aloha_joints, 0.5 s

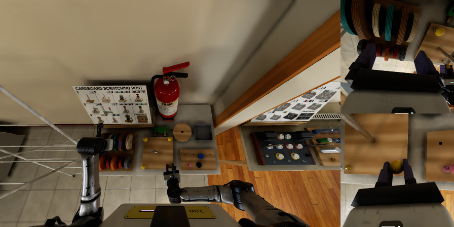R joints 3 21 -94 102 -46 -79 94, 156 0 44, 71 13 -69, 17 -99 -2, 28. L joints -19 16 12 131 20 -105 2, 287 347 189, 14 1 -99, 1 -100 0, 94. Torso joints 497. Base. Head 0 69. Camera 216 0 872, 36 0 -93, 0 -100 0
[-0.330, 0.274, 0.215, 2.283, 0.345, -1.840, 0.033, 1.00, 0.045, 0.365, -1.645, 1.776, -0.805, -1.374, 1.633, 0.30, 0.497, 0.000, 0.000, 0.000, 0.001, 1.201]

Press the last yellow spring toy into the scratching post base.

[-0.329, 0.274, 0.215, 2.283, 0.345, -1.841, 0.034, 1.00, 0.042, 0.365, -1.645, 1.770, -0.817, -1.369, 1.642, 0.00, 0.497, 0.000, 0.000, 0.000, 0.002, 1.201]
